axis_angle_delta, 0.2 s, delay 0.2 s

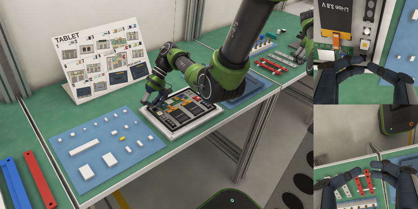R 243 -520 121, 0 0 -100, 14 99 0, 18, tips 0 -18 130, 12 17 131, -12 17 131. L 475 188 36, -1 9 -100, -6 99 9, 6, tips 0 11 129, 12 -14 132, -12 -9 129. Base. Camera -182 676 722, 61 -47 -64, -60 -80 2

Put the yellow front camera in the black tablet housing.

right position: 0.0 0.0 0.0; rotation: -0.99 -0.11 0.01 0.1; gripper: 1.7; thumb: 0.0 0.0 0.0; index: 0.0 0.0 0.0; middle: 0.0 0.0 0.0
left position: -2.9 8.4 0.8; rotation: -0.59 -0.08 0.80 1.7; gripper: 2.8; thumb: 0.0 1.1 0.0; index: 0.0 -0.8 -0.1; middle: 0.0 -1.3 0.1
base: 0.0 0.0 0.0
